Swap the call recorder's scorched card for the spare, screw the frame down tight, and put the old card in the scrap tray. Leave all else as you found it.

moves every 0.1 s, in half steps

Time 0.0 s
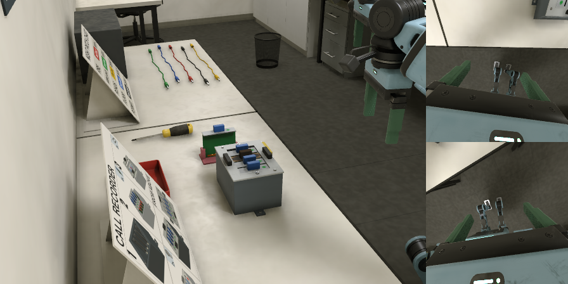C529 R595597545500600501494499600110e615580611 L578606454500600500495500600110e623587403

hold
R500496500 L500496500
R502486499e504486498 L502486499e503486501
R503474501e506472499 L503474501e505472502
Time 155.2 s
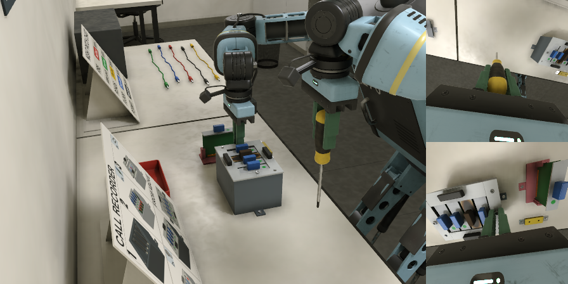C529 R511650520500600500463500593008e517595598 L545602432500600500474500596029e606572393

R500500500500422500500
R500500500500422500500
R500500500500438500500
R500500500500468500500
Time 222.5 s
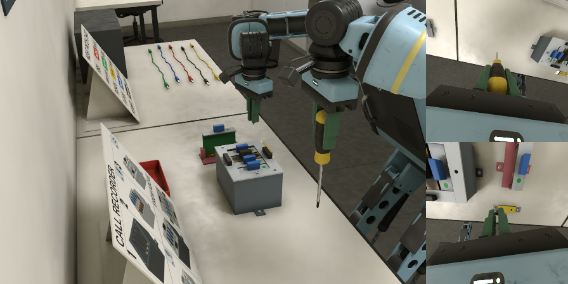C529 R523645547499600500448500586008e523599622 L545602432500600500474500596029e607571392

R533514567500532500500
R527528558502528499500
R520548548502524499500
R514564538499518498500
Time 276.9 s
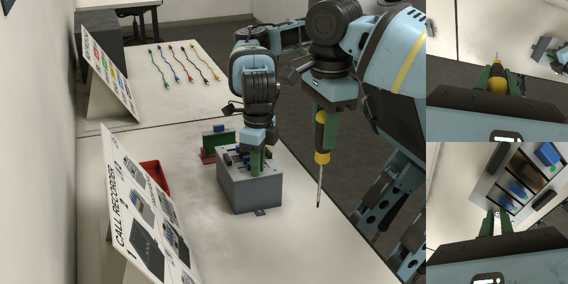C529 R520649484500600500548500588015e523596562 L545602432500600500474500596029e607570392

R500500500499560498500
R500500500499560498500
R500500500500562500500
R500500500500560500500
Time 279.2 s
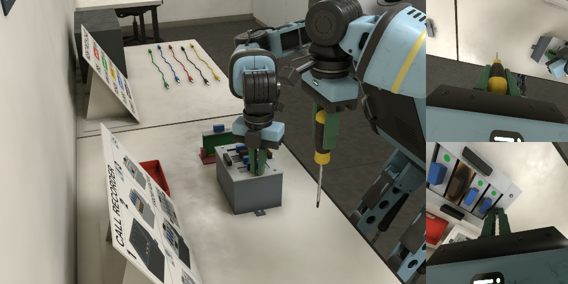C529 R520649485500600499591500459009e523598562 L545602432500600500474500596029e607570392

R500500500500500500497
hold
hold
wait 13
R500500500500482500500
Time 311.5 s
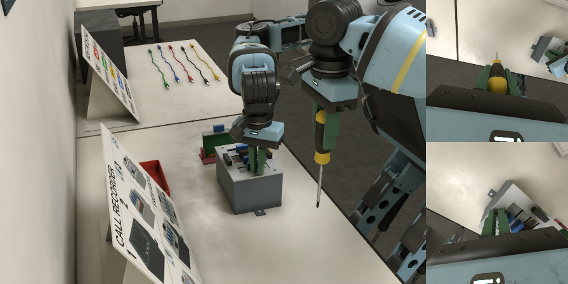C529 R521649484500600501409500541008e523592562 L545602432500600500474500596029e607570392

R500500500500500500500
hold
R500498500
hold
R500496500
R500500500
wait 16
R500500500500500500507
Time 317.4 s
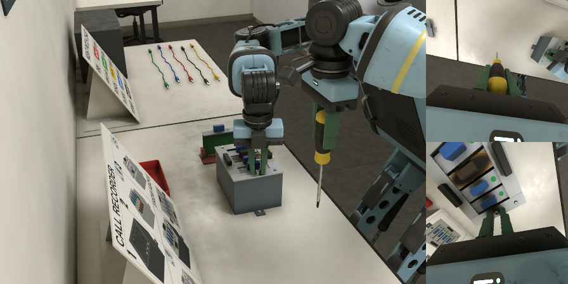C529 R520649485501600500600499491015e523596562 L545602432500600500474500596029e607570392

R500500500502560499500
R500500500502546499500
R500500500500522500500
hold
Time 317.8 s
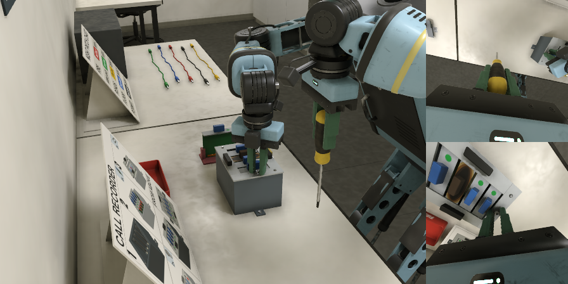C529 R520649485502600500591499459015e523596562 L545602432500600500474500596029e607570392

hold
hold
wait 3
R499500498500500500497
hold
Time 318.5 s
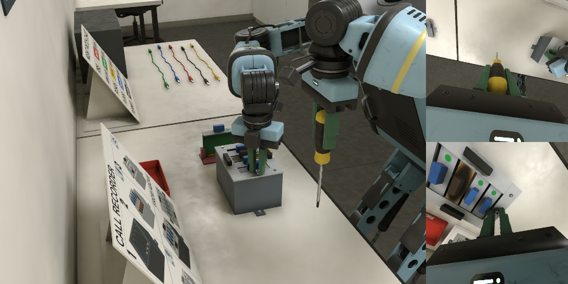C529 R520649485502600500591499459012e523596562 L545602432500600500474500596029e607570392

R500500500500500500497
hold
R500500500500500500497
hold
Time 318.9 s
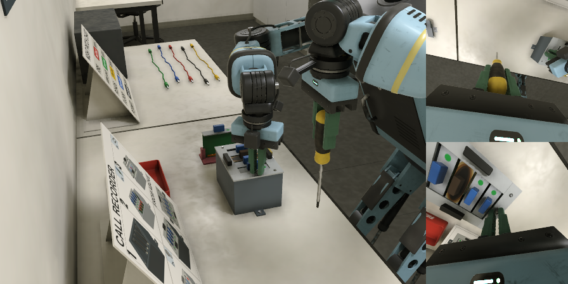C529 R520649485502600500591499459008e523596561 L545602432500600500474500596029e607570392

hold
hold
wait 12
R502500499500482500500
R502500499500450500500
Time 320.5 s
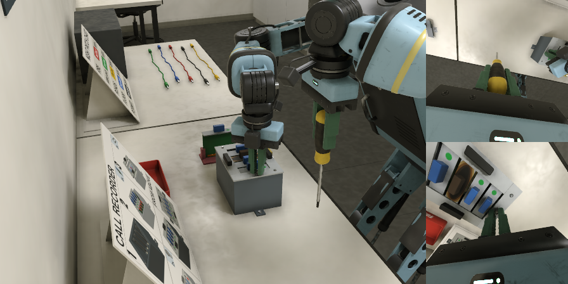C529 R520649485501600500593499464008e523596561 L545602432500600500474500596029e607570392

R502500499500430500500
R503500501500422500500
R501500502500422500500
R501500502499422498500
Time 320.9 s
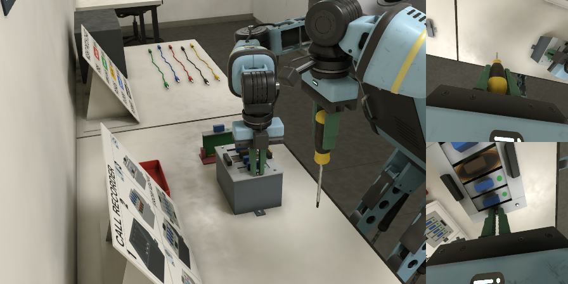C529 R520649484501600501599499513008e523595561 L545602432500600500474500596029e607570392

R500500500499422498500
R500500500500422500500
R501500502500422500500
R501500502500422500500
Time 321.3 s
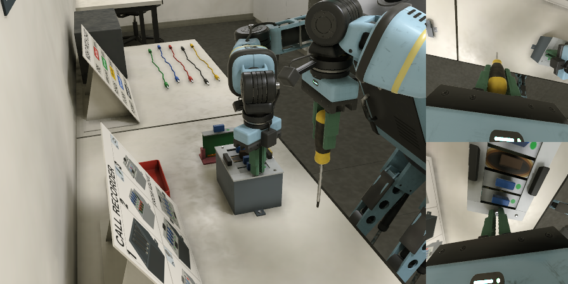C529 R520649484501600501570498572008e523594561 L545602432500600500474500596029e607570392

R501500502500422500500
R500500500499424498500
R500500500499422498500
R500500500500422500500
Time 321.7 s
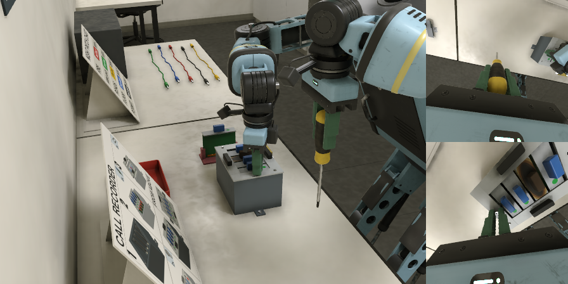C529 R520649484501600501525499597008e523594561 L545602432500600500474500596029e607570392

R500500500500422500500
R500500500500422500500
R500500500498422501500
R500500500497422499500
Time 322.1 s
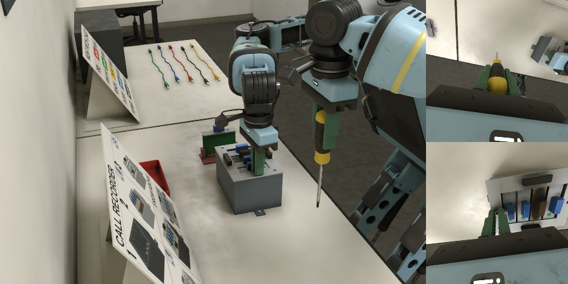C529 R521649484500600501459499591008e523593561 L545602432500600500474500596029e607570392

R500500500499422498500
R500500500500422500500
R500500500500422500500
R500500500500440500500
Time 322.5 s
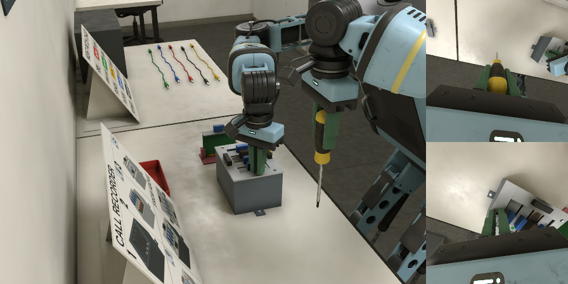C529 R521649485500600501415500552008e523592562 L545602432500600500474500596029e607570392

R500500500500470500500
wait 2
R500500500500500500500
hold
R500498500
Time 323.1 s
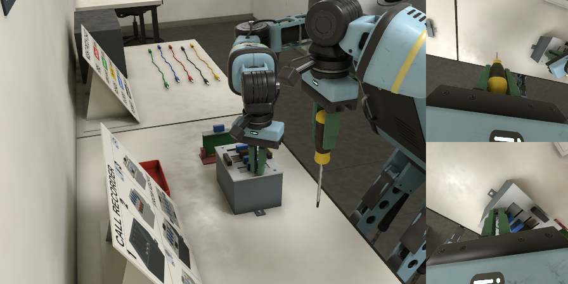C529 R521649485500600501408500540008e523592562 L545602432500600500474500596029e607570392

R502496499
hold
hold
R500498500
hold
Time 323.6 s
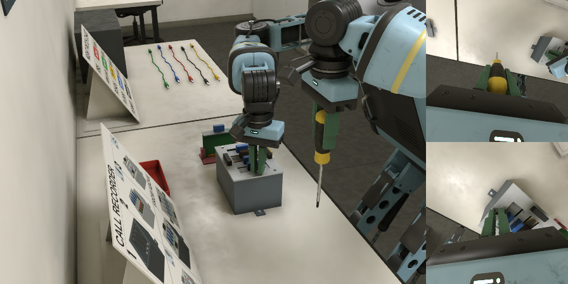C529 R521648485500600501408500540008e523592562 L545602432500600500474500596029e607570392

R500498500
R500498500
hold
R498498501
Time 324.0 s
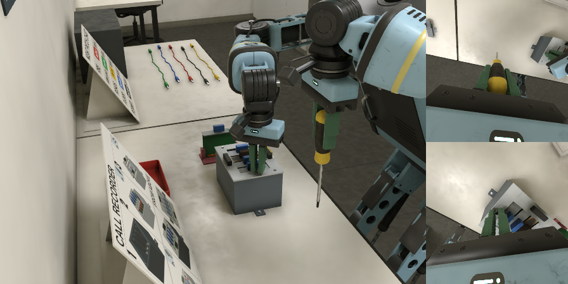C529 R521648485500600501408500540008e523592561 L545602432500600500474500596029e607570392

hold
hold
hold
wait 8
R500484500
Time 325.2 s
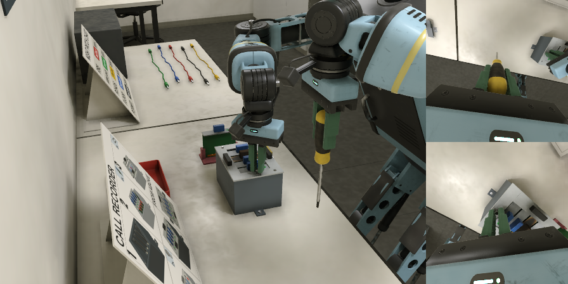C529 R521648485500600501408500540008e523592562 L545602432500600500474500596029e607570392

R501468502
R503456512500504500500
R506454525500510500500
R510468550500518500500
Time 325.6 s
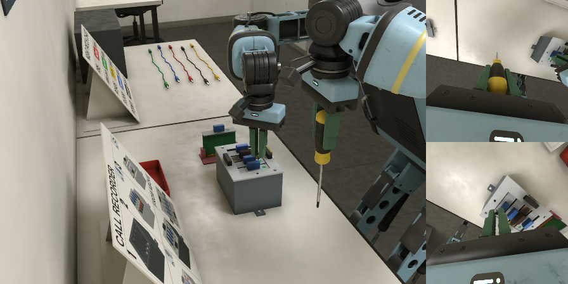C529 R521639487500600501410499543008e522587564 L545602432500600500474500596029e607570392

R513490571500526500500
R513500581500530500500
R515504581500532500500
R515504581499532498500
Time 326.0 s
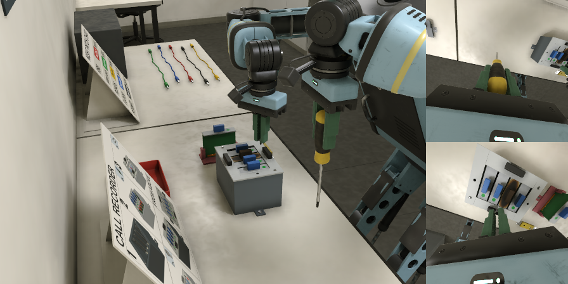C529 R525638506499600500423499564008e518587581 L545602432500600500474500596029e607570392

R514502585501530497500
R513502586502530499500
R514502583502532499500
R517502582502532499500
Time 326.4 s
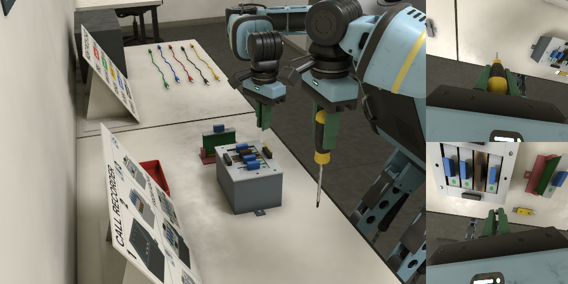C529 R528638525500600500441499580008e517588599 L545602432500600500474500596029e607570392

R518502584500530500500
R517502582500530500500
R515504583502530499500e522496582
R514508583502530499500
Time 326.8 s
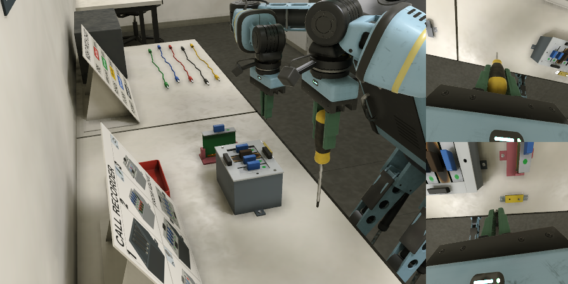C529 R531639543499600500461499592008e521588617 L545601432500600500474500596029e607570392

R511516578499528498500
R507542558499520498500
R503566533500512500500
R502580514
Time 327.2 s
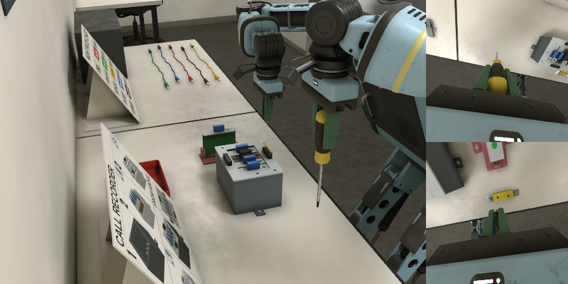C529 R533650554500600500474500596008e527593631 L545602432500600500474500596029e607570392

R502582504
R501576502e500534496
R501570502
R500554500
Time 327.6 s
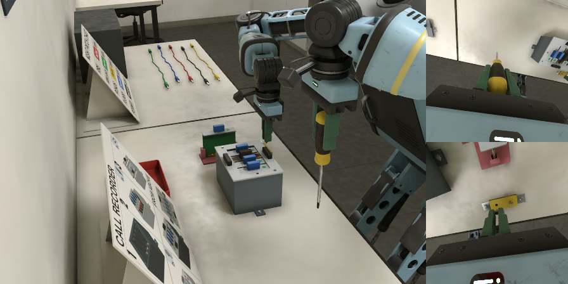C529 R533666554500600500474500596008e528601631 L545602432500600500474500596029e607571392

R499536498
R500520500
hold
hold
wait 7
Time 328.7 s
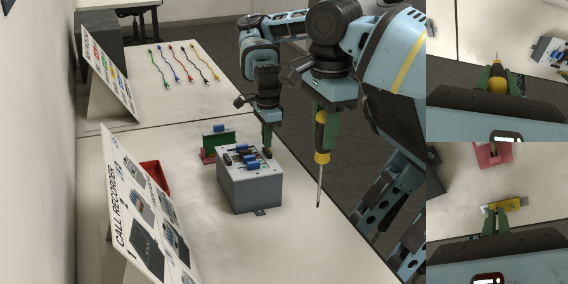C529 R533670554500600500473500596008e528604631 L545602432500600500474500596029e607571392

R497502499
R497504497
R499506498
R500506500
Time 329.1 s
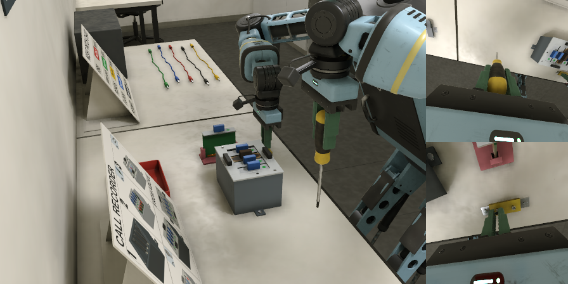C529 R533671554500600500473500596008e528604630 L545602432500600500474500596029e607571392

R500504500
R500504500
R500504500
R500504500
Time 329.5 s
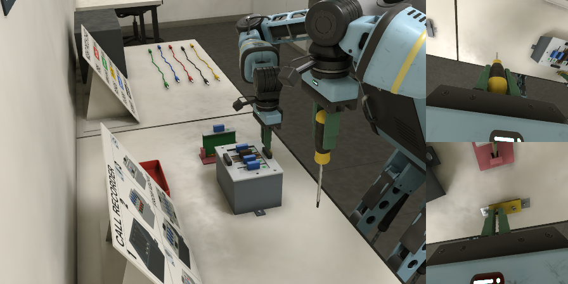C529 R533672554500600500473500596008e528605630 L545602432500600500474500596029e607571392

R502504499
R502504499
R500504500
R500504500
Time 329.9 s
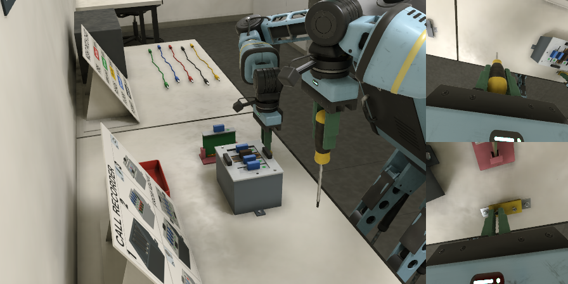C529 R533673554500600500474500596008e528605630 L545602432500600500474500596029e607571392

R500504500
hold
R500502500
R500502500
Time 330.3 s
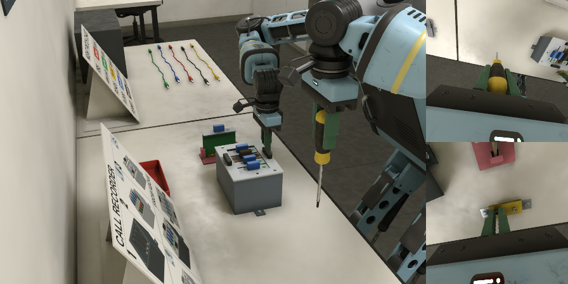C529 R533673554500600500474500596008e528605630 L545602432500600500474500596029e607571392

R500502500
R500502500
R500502500
R500504500
hold
R500500500
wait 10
R500500500500500500510
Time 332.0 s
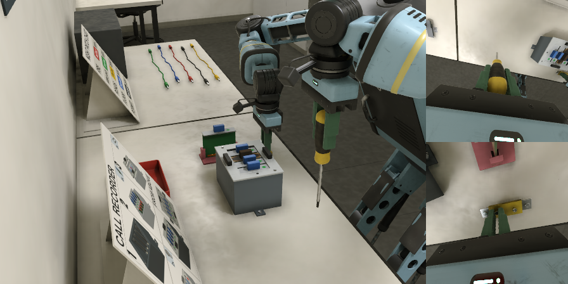C529 R533673554500600500473500596008e528606630 L545602432500600500474500596029e607571392

hold
hold
hold
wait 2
R500486500
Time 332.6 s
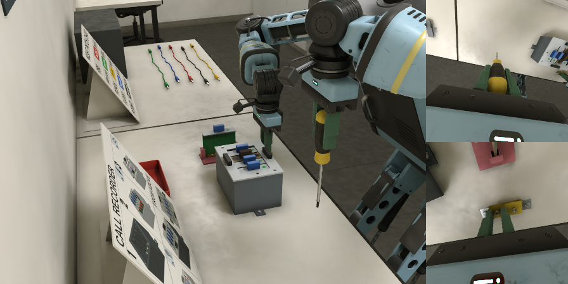C529 R533673554500600500473500596018e528606630 L545602432500600500474500596029e607571392

R500470500
R500452500502504499500
R499438498502510499500
R501432497500518500500
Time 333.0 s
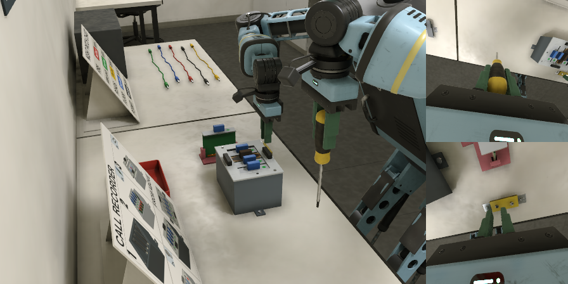C529 R533663554500600501477499597018e527601630 L545602432500600500474500596029e607571392

R500434496500526500510
R502438495500530500500
R503440492500530500500
R502446488502530499500
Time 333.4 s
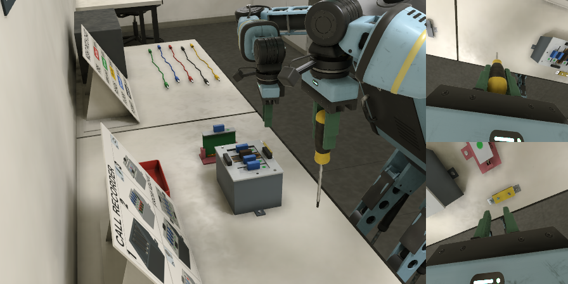C529 R533649552500600500498500600028e526595630 L545602432500600500474500596029e607571392

R499452483502530499500e487470479
R497464477500530500500
R496476469500530500500
R497488462500530500500
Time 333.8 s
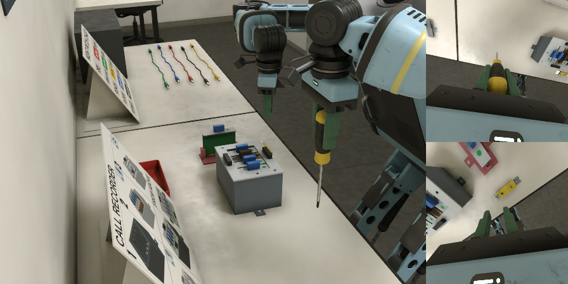C529 R533641547500600501521499598028e523591624 L545602432500600500474500596029e607571392

R497496458500530500500
R496500456500530500500
R495500457500530500500
R494500455500530500500
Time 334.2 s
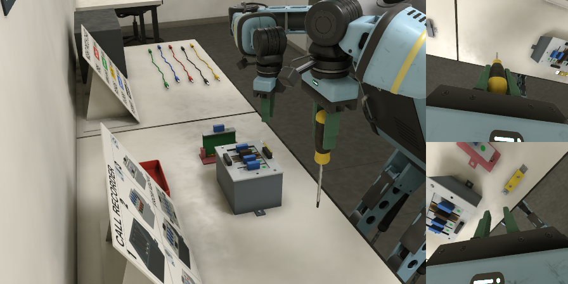C529 R532640539500600501541499591028e520591614 L545602432500600500474500596029e607571392

R495500452498530501500
R496500454498528501500
R496500456500528500500
R496500454500530500500
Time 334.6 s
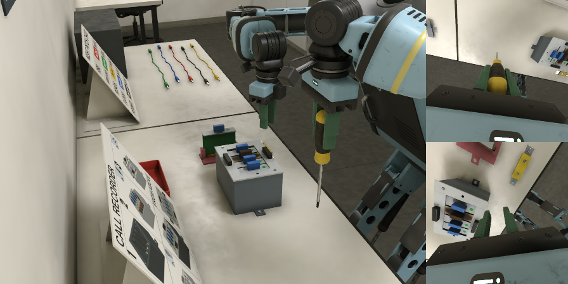C529 R530640528501600501563499578028e517591603 L545602432500600500474500596029e607571392

R496502454500530500500
R496502454498530501500
R496500454499530503500e499492457
R496498454501530502500
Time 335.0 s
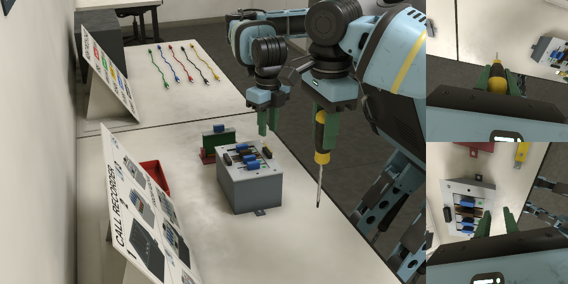C529 R530641519501600501577499563028e517591593 L545602432500600500474500596029e607571393

R496500454500530500500
R496506456500530500500
R496510460498528501500
R496522471498526501500
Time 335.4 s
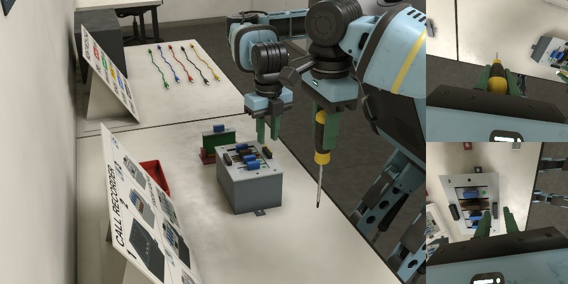C529 R528641508501600501591499541028e517591584 L545602432500600500474500596029e607570392

R497532484500524500500
R499536494500520500500
R499530498498514501500
R500518500
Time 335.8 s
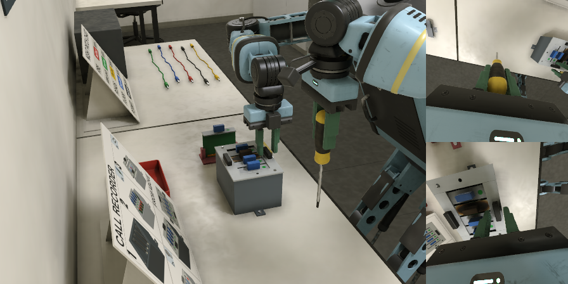C529 R528648506501600501596499528028e518595582 L545602432500600500474500596029e607570392

R500506500500502500500
R500500500
hold
hold
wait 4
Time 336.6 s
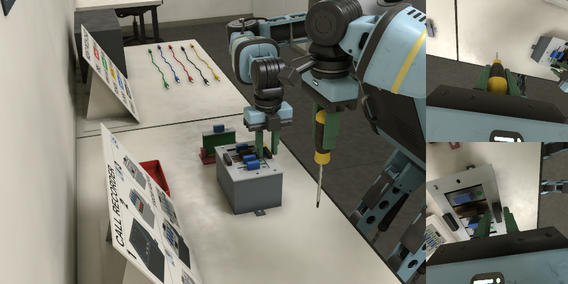C529 R528649506501600500596499526028e518595582 L545602432500600500474500596029e607570392

R501502502500500500492
R501502502500500500472
R503502501
hold
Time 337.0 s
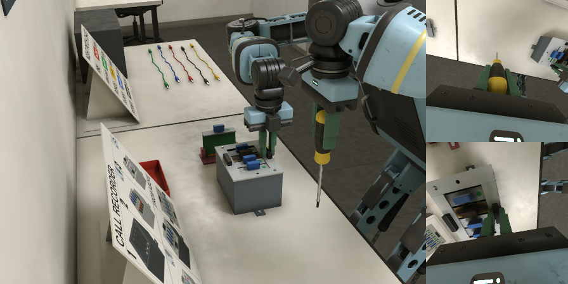C529 R528649506501600500596499526011e518595582 L545602432500600500474500596029e607570392

R500502500
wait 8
R500500500
hold
R500496500
R500494500
R499492498
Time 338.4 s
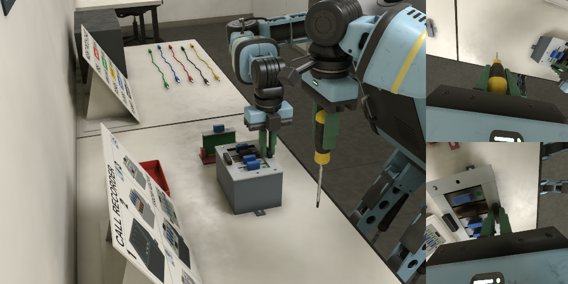C529 R528649506501600501596499526011e518595582 L545602432500600500474500596029e607570392

R499492498
R500492500
R500492500
R500488500
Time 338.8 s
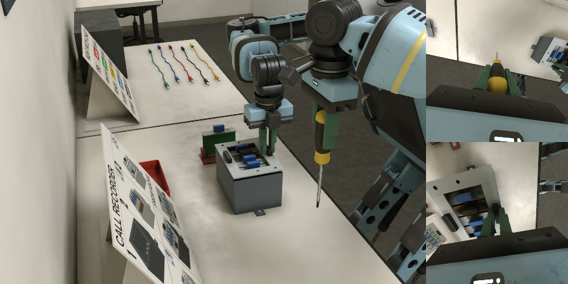C529 R528647506501600501596499526011e518594582 L545602432500600500474500596029e607570392

R500486500
R500488500
R500488500
R500488500
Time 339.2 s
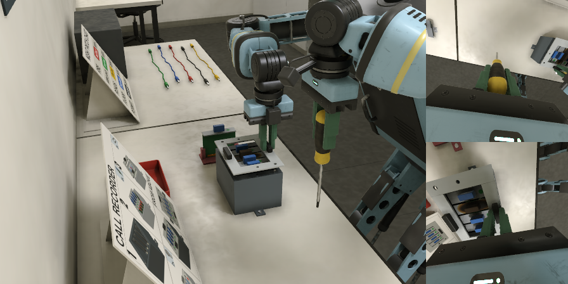C529 R528644506501600500596499526011e518593582 L545602432500600500474500596029e607570392

R498488501
R498488501
R500488500
R500488500
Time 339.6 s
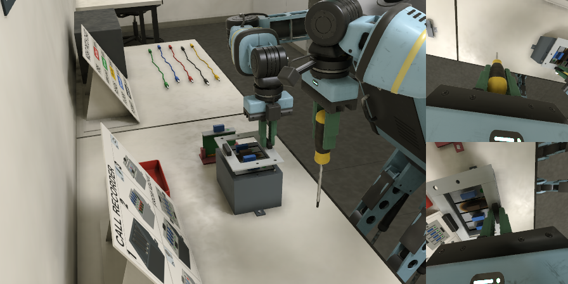C529 R528642506501600500596499526011e517592582 L545602432500600500474500596029e607570392

R500488500
R500490500
hold
hold
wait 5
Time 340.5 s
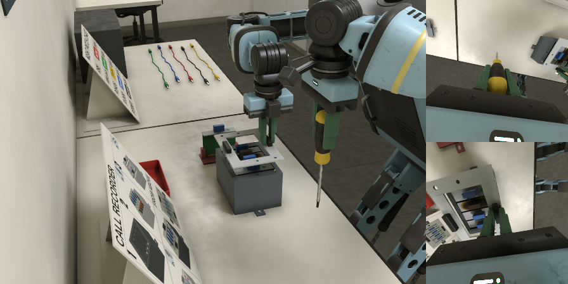C529 R528641506501600501596499526011e517591582 L545602432500600500474500596029e607570392

R495498515
R491498530
R484498548
R476498560
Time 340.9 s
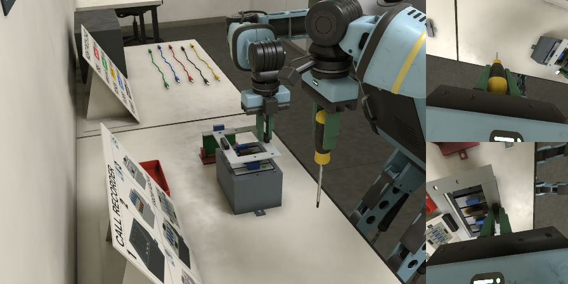C529 R526640512501600500596499526011e517591588 L545602432500600500474500596029e607570392

R470498573
R469500580
R467500581
R467498581e513492581
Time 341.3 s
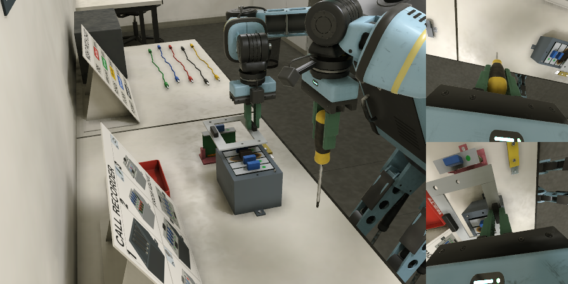C529 R520640527501600500596499526011e518591606 L545602432500600500474500596029e607570392

R469498580
R470498582501500502500
R470498582
R470500582
